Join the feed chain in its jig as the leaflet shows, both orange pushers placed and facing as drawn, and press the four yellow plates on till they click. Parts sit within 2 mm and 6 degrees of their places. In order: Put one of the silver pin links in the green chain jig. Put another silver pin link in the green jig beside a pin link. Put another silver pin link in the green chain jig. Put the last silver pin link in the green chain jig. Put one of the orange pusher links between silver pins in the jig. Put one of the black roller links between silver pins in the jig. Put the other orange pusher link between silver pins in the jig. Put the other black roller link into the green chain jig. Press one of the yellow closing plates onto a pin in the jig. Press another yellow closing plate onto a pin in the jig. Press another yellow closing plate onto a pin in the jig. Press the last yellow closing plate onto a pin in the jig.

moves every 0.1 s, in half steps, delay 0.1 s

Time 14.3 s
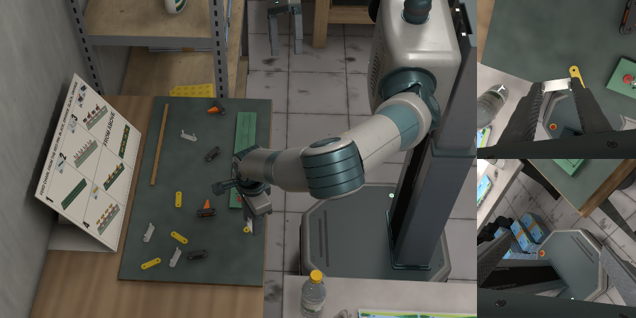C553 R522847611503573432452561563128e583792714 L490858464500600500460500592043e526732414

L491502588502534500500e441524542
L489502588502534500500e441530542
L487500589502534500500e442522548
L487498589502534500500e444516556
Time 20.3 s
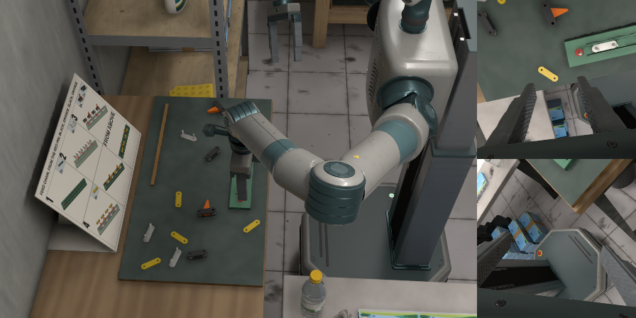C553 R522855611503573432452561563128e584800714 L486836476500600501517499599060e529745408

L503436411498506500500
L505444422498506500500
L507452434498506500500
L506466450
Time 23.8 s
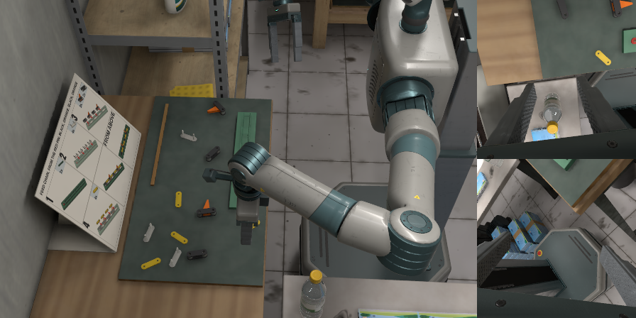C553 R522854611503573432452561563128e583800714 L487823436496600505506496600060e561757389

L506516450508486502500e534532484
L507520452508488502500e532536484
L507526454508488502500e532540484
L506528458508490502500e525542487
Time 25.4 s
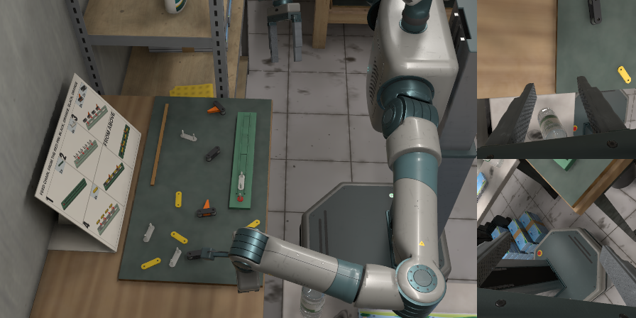C553 R522854611503573432452561563128e583799714 L482849421493596528492472596060e570792382

L466538536506510499500e448550514
L464536540504512499500e446542516
L461532541502512500500e444534518
L459528543502514500500e441526519
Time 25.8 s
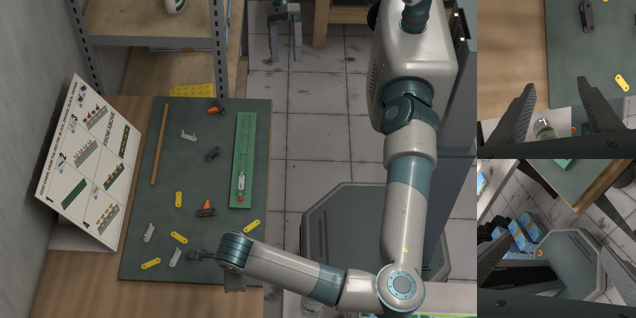C553 R522854611503573432452561563128e583800714 L476856427496595532498468595060e562800384

L459522545500514500500e437522522
L456518547498516500500e434516524
L457514545498514502500e436510524
L457510543496516501500e436506526
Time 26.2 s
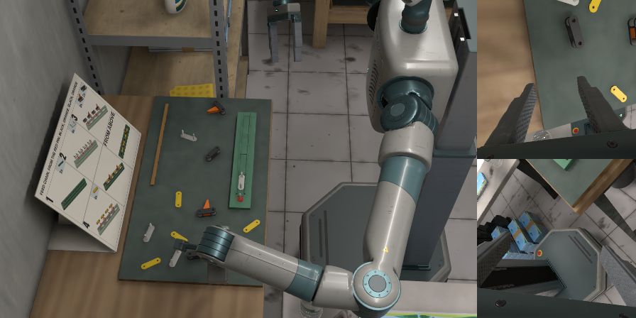C553 R522855611503573432452561563128e583799714 L469860435500595532506468595060e551804387

L457504541493516503500e440496525
L460500539491516502500e435490528
L461496535491516502500e440484527
L461492531489514502500e439482529
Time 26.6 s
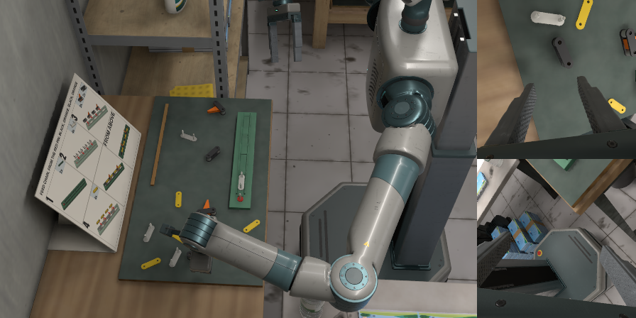C553 R522854611503573432452561563128e584799714 L461862442502596529515472595060e540804392

L462490527489514502500e444476528
L463486523487514502500e443474530
L466484518487514504500e448472529
L466482516487512504500e456472526
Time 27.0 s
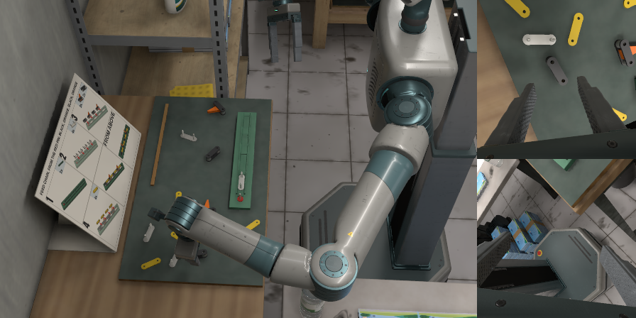C553 R522855611503573432452561563128e584800714 L454860446503597522524478595060e531800396

L469480512487510504500e456466526
L471478511487510504500e458468527
L474478507487510504500e467468522
L475476505487508504500e469470523
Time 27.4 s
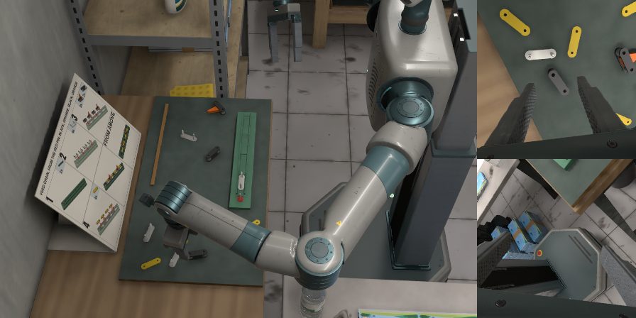C553 R522854611503573432452561563128e584800714 L448857449503599513531487594060e522794402

L477476502487508504500e470468521
L480478500489506502500e473470523
L482480499489506502500e476476520
L484480499491504502500e478476518
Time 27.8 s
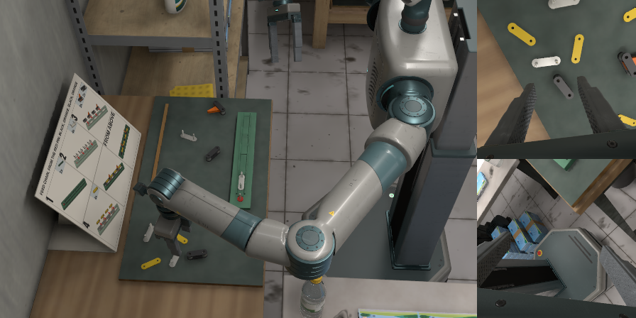C553 R522855611503573432452561563128e584800714 L444853449502600507535493593060e519789404

L488482498491504502500e483478515
L490482498493504503500e488480512
L492486498494504501500e488486512
L494488499496502501500e490486510
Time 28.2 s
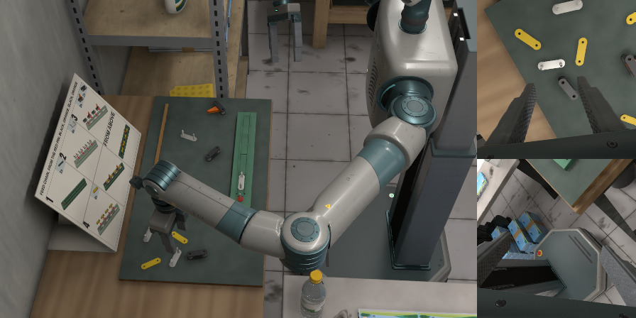C553 R522855611503573432452561563128e584799714 L442851449501600502537498593060e516785406

L496492497496500501500e490494508
Le495494505
hold
hold
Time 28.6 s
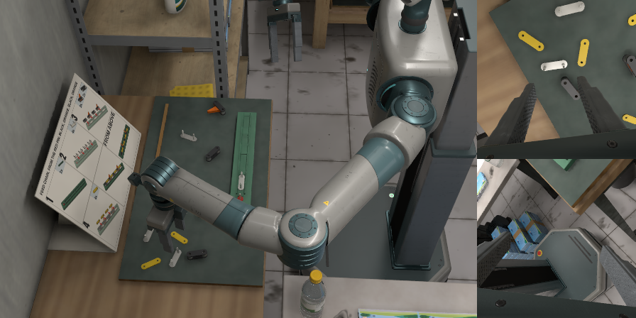C553 R522855611503573432452561563128e584799714 L441849448500600500538500593060e515784407

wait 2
L502500500
L500506500
L498518500
L496528499
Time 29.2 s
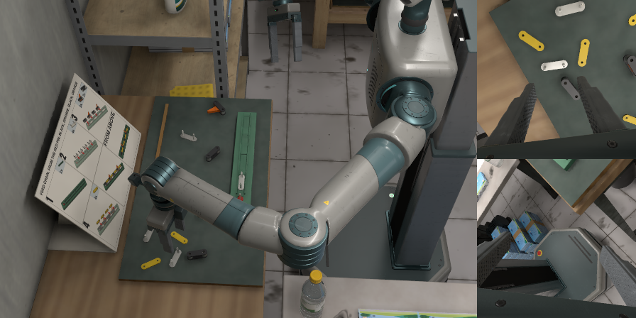C553 R522854611503573432452561563128e584800714 L440850448500600500538500593060e515784407

L494540501
L492548500
L492554500
L494558499
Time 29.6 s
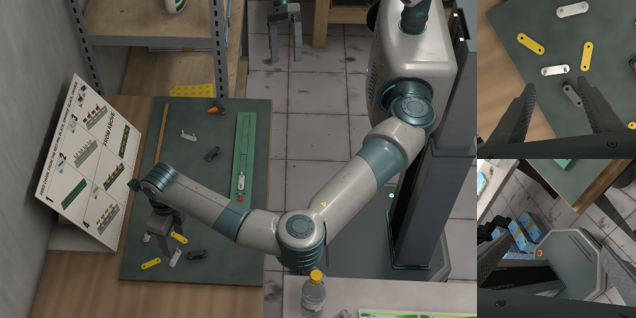C553 R522855611503573432452561563128e584800714 L439856448500600500538500593060e514786408

L496558497
L499556496
L500548498
L502540500
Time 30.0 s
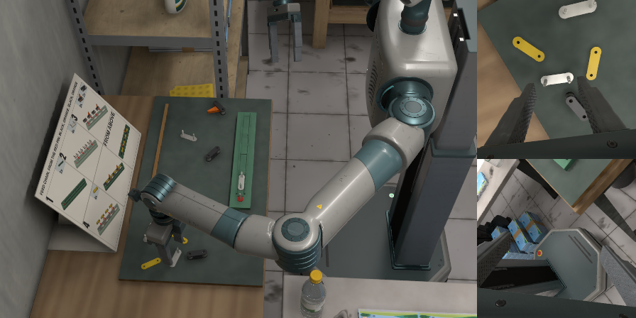C553 R522855611503573432452561563128e584800714 L438868448501600500538500593060e513792409

L504528503
L502520502
hold
hold
